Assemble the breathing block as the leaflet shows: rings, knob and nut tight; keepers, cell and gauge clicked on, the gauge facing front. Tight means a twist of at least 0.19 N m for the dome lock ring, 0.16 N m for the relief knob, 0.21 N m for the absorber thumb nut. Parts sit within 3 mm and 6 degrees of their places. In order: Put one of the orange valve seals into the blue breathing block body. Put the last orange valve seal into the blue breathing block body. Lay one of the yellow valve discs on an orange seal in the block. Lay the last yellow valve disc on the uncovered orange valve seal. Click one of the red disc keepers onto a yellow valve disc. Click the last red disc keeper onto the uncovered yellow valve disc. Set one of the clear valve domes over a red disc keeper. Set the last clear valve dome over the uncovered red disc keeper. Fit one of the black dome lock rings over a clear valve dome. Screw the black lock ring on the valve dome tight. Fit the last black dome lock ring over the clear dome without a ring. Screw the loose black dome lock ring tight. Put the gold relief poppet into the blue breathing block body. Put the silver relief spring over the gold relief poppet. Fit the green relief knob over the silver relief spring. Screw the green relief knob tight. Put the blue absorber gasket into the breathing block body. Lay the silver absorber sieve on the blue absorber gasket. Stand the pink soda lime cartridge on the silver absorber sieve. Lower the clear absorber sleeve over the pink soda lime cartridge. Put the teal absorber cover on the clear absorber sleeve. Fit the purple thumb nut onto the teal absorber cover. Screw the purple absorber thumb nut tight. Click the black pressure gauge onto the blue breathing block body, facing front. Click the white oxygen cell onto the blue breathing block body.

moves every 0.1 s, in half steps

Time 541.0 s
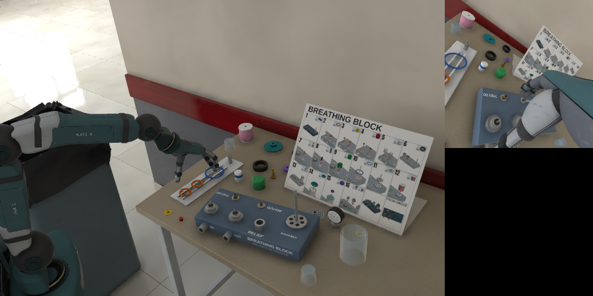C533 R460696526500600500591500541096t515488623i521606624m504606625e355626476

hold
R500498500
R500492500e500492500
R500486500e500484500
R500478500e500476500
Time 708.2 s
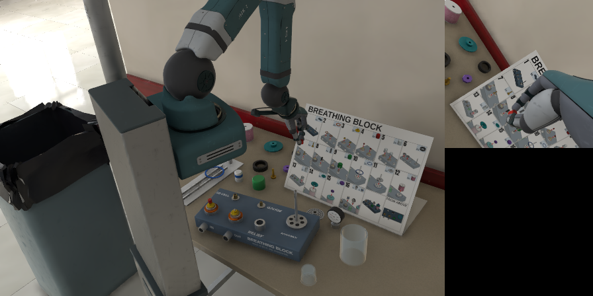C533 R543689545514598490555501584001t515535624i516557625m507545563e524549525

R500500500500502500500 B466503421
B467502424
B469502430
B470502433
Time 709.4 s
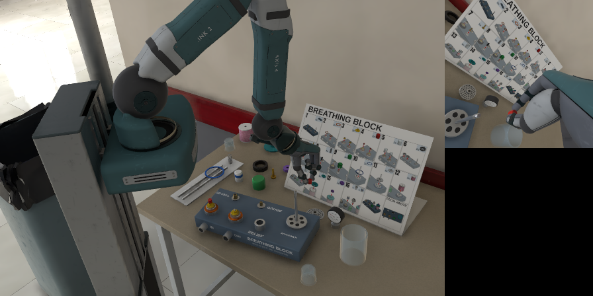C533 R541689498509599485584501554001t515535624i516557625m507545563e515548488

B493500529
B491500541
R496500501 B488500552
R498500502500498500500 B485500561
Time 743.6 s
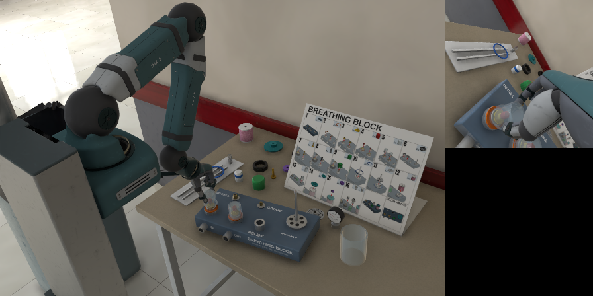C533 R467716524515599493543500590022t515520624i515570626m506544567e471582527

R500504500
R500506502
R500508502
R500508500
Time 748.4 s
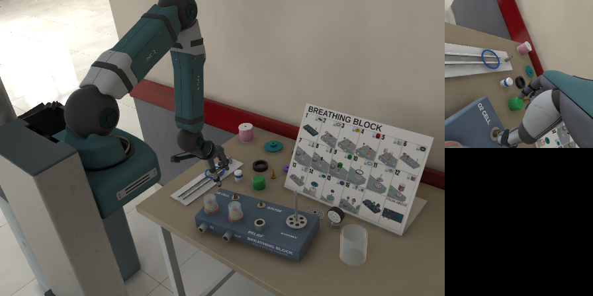C533 R479713543524597492529501596047t515504625i515590626m506543574e467573527

R535512560500484488500t500495500i500505500
R535514560500484488500
R537516560498484488500t500495500i500505500
R537516558500486486500
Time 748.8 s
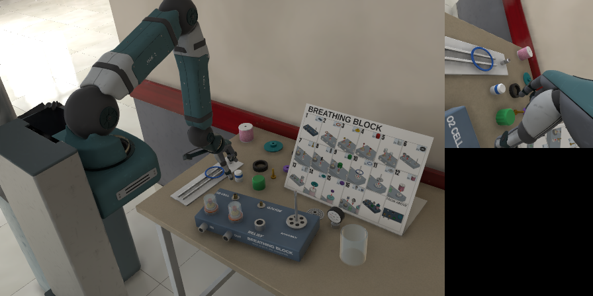C533 R488716558535594494517500599057t515498625i515597626m506543574e466577529

R536516558500486486500t500495500i500504500
R536516558500486486500
R535514560500486486500t500495499i500504499
R534516558502488486500
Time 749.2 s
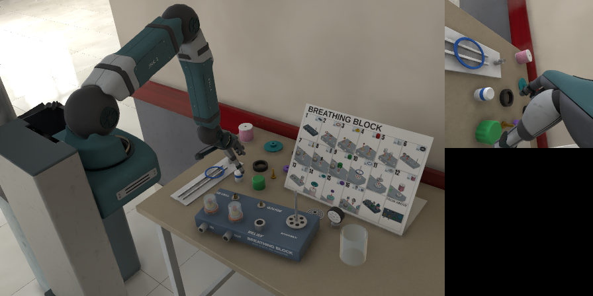C533 R495719569543590498508498600063t515493625i515599626m506543574e466583531

R536518558502490486500t500495499i500506498
R536520558502490488500
R536524556502490488500t500497499i500503499
R536528554502492488500
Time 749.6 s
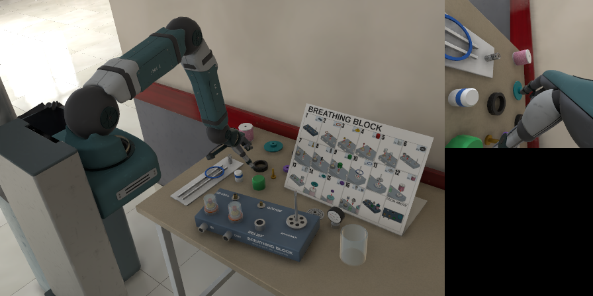C533 R504724583552585503499497600070t515489623i515604624m506543574e467592533

R533532550504494490500
R526532542503496492500
R521528532503498494500
R514522524503498496500
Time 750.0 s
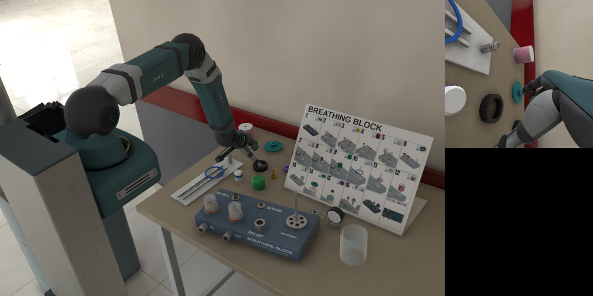C533 R510731592556583506497495600071t515488623i515605624m506543574e467603534

R508514515
R503506507
hold
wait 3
Ri501501500m500500503
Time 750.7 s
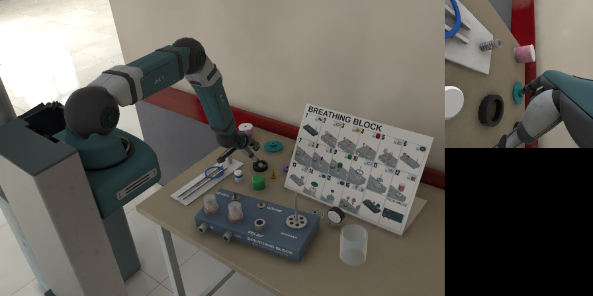C533 R510732593556582506496495600071t515488623i515605624m506543574e467606534

Ri503501500m499501518
Ri505501500m498520540
Ri505500500m498550546
Rm499560532
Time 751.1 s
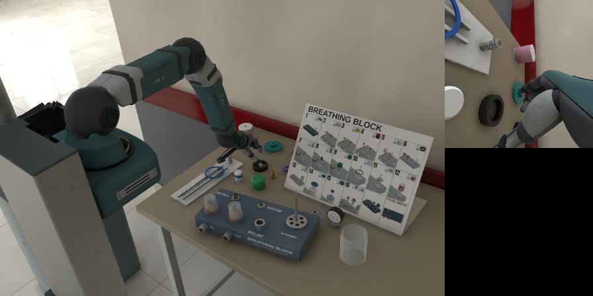C533 R510732593556582507496495600079t515488623i519604625m504560613e467606534

Rm500546512
Rm500520500
Rm500507499
hold
hold
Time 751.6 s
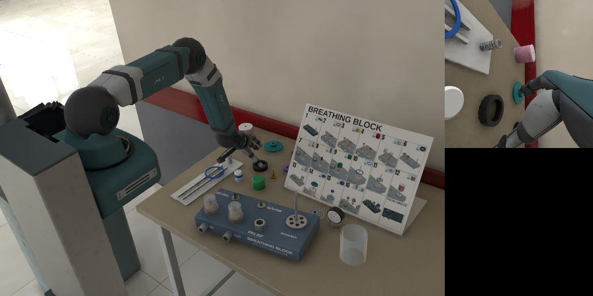C533 R510732593556582507496495600096t515488623i521602625m504606625e467606534

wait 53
R500506500t500506501i500499500m500496500
R500512500t500510501i500491500m500488500
R498520500m500487500
R498526500t500507501i500493499m500494501
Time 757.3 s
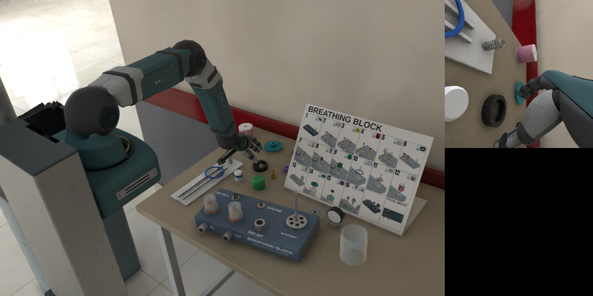C533 R510734593556582506496495600087t515495624i521596627m504599625e467609534

R498528500t500506500i500499499m500495500
R500526500t500505501i500501500m500499500
R500522500t500508501i500499501m500497500
R498518500t500502500i500499500m500499500
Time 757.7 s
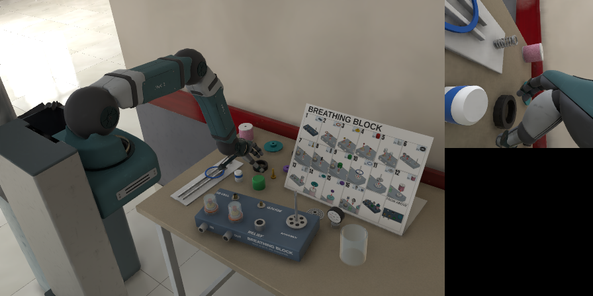C533 R510739593556582506496495600076t515502625i521593626m504593625e467614534

R498512500t500505500i500495500m500498500
R500506500t500506500i500495500m500498500
Rt500497500i501501500m500499500
hold
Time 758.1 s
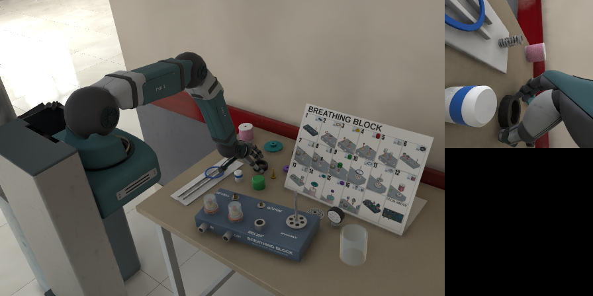C533 R510742593556582507496495600066t515508625i521588626m504591625e467616533

Rm500501500
R500500500
Rt500503500i500497500m500497500
R500504500
R502506502t500509500i500491500m500491500
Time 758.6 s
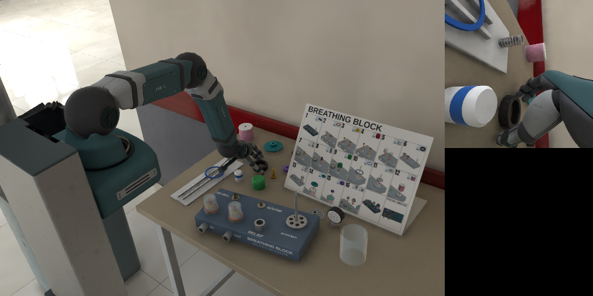C533 R510742593556582507496495600069t515505625i521589626m504589625e467616533

Rt500510500i500490500m500495500
Ri500497500m500495500
Rt501502500i500496500m500495500
Rt501498500i500499500m500499500
